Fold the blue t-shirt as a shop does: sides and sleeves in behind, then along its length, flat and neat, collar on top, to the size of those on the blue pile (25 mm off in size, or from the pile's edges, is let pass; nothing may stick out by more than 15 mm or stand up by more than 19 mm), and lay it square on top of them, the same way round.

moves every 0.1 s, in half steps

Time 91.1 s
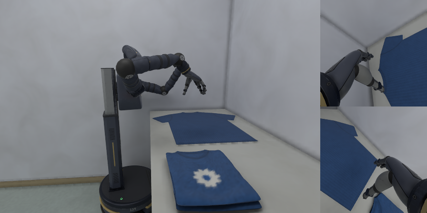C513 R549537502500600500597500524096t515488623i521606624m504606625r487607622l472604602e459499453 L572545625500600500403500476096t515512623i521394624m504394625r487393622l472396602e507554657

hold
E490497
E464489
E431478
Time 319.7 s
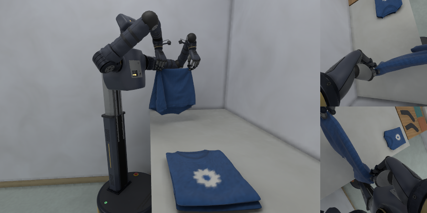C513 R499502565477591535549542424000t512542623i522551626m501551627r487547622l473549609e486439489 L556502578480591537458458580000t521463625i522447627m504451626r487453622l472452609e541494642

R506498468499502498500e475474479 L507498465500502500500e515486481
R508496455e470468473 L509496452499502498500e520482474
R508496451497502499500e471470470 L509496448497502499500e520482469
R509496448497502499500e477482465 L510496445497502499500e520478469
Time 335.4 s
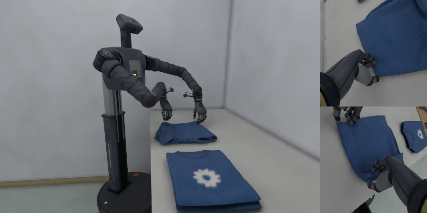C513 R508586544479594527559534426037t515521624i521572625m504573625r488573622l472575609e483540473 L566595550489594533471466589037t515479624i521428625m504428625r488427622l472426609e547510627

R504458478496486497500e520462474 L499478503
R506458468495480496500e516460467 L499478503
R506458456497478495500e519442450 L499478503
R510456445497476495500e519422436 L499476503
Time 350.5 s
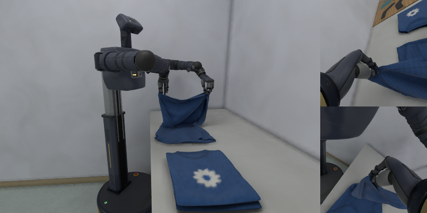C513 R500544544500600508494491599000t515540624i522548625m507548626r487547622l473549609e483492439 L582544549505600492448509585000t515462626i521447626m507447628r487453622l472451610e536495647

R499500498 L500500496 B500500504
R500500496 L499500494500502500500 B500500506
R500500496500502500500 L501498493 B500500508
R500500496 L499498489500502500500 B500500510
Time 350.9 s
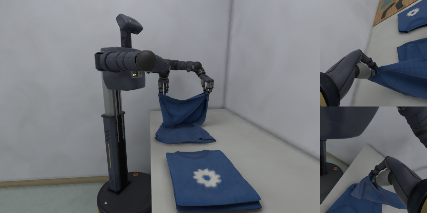C513 R500544544499600509493491599000t516540624i522549625m507548626r487547622l473549609e485492440 L582544550505600492447509585000t515462626i521447626m507447628r487453622l472451610e536495647

R499500494500502500500 L500500487500502500500 B500500512
R498500492500504500500 L500500482500504500500 B500500514
R497500490500504500500 L499500476500504500500 B500500516
R497500488500504500500 L500498471500506500500 B500500518
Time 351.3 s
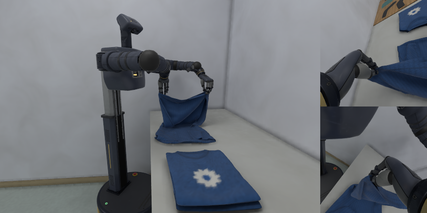C513 R500544545499600509492491599000t516540624i522549625m507548626r487547622l473549609e488491440 L582544552505600492446509584000t515462626i521447626m507447628r487453622l472451610e534495649

R498500486500506500500 L499498470500506500500 B500500519
R499500483500508500500 L501500467500506500500 B500500520
R498498484500506500500 L500500463500508500500 B500500521
R497498482500506500500 L499500460500508500500 B500500522
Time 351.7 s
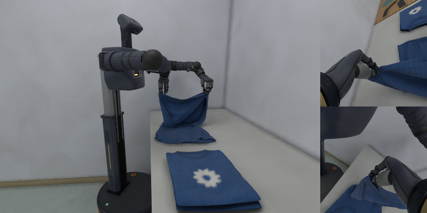C513 R500544546499600509491491599000t516540624i522549625m507548626r487547622l473549609e492491440 L582544553504600492445509583000t515462626i521447626m507447628r487453622l472451610e533496650

R499500481500508500500 L499500458500508500500 B500500523
R499500479500508500500 L499500456500508500500 B500500523
R497500478500508500500 L502498455499508498500 B500500524
R497500478500510500500 L502498453499508498500 B500500524
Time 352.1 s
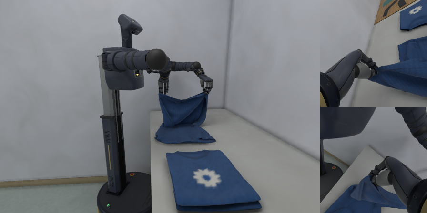C513 R500544546499600509490491599000t516540624i522549625m507548626r487547622l473549609e496490440 L582544555504600493445509583000t515462626i521447626m507447628r487453622l472451610e531498650

R496500480500510500500 L500500452500508500500e525498465 B500500524
R498500480500508500500 L498500451500510500500e526494466 B500500524
R498500478500508500500 L500498452500510500500e524498467 B500500524
R496500476500510500500 L501498452500510500500 B500500523
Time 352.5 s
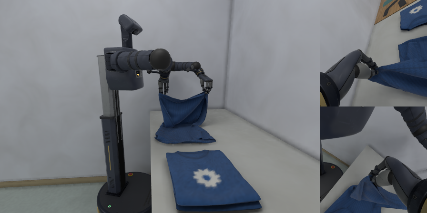C513 R500544547499600509490491599000t516540624i522549625m507548626r487547622l473549609e500490440 L582544555505600493444509583000t515462626i521447626m507447628r487453622l472451610e529497650

R497498478500510500500 L502498452500508498500 B500500522
R496500478500508500500 L500500453500508498500 B500500521
R498500480500508500500 L500500455500508500500 B500500520
R499500480500508500500 L498500456500508500500 B500500519
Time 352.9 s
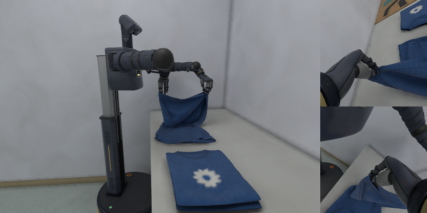C513 R500544546499600509490491599000t516540624i522549625m507548626r487547622l473549609e503490439 L582544555505600493445509583000t515462626i521447626m507447628r487453622l472451610e528498648

R497500482500508500500 L500500460500508500500 B500500517
R497500482500506500500 L501500462500508500500 B500500515
R498500484500506500500 L499498464500508500500 B500500514
R498500486500506500500 L500498468500506500500 B500500512
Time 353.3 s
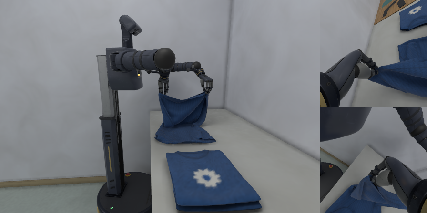C513 R500544546499600509491491599000t516540624i522549625m507548626r487547622l473549609e505490439 L582544553505600493446509583000t515462626i521447626m507447628r487453622l472451610e527499646

R499500488500506500500 L501500474500504500500 B500500510
R499500488 L500500476500504500500 B500500508
R499500490500504500500 L500500478500504500500 B500500506
R499498492 L500498482500504500500 B500500503
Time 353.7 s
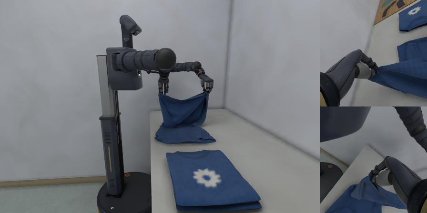C513 R500544545500600509492491599000t516540624i522549625m507548626r487547622l473549609e505490438 L582544552504600493446508584000t515462626i521447626m507447628r487453622l472451610e527499644

R498498494500502500500 L499498486
R498500496 L499500490500502498500
R500500496500502500500e498494498 L500500494
R500500498e498492498 L500500496
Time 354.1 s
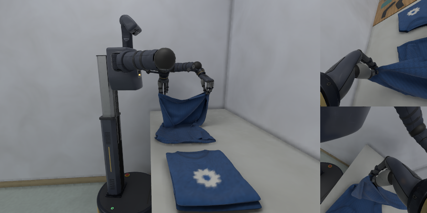C513 R500544544500600509493491599000t516540624i522549625m507548626r487547622l473549609e504489437 L582544550505600493447509585000t515462626i521447626m507447628r487453622l472451610e528499643

hold
hold
hold
L500500500
Le500516496
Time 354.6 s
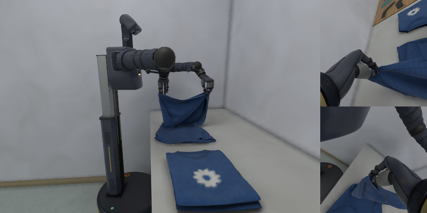C513 R500544544500600509494491599000t516540624i522549625m507548626r487547622l473549609e504489437 L582544549505600493447509585000t515462626i521447626m507447628r487453622l472451610e528499643

Le496544494
Le493562489
R500500500 Le491570483
Le490568477
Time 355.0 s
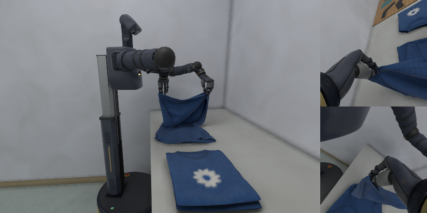C513 R500544544500600509494491599000t516540624i522549625m507548626r487547622l473549609e504489437 L582544549505600493447509585000t515462626i521447626m507447628r487453622l472451610e527511640

Le490566473
Le487566467
Le487564461
Le484562455
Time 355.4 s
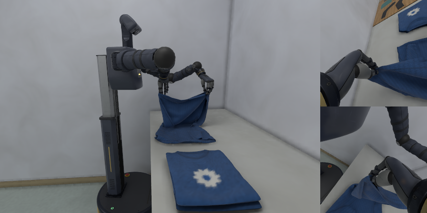C513 R500544544500600509494491599000t516540624i522549625m507548626r487547622l473549609e504489437 L582544549505600492447509585000t515462626i521447626m507447628r487453622l472451610e524525634

Le484560449
Le483556443
Le483552439
Le483546435
